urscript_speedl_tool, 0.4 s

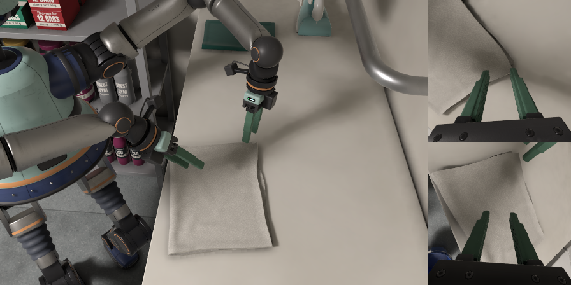R -52 709 575, 58 79 18, 77 -47 -44, 36. L 92 724 687, -10 99 -10, 49 14 86, 36. Camera 1692, 0 74 67, 100 0 0

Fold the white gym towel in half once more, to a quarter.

speedl(in_tool([0.103, -0.158, 0.010, 0.23, 0.14, 1.13]), a=5) # right
rq_move(132) # right
speedl(in_tool([-0.014, 0.003, 0.014, -0.26, -0.27, -1.03]), a=5) # left
rq_move(140) # left
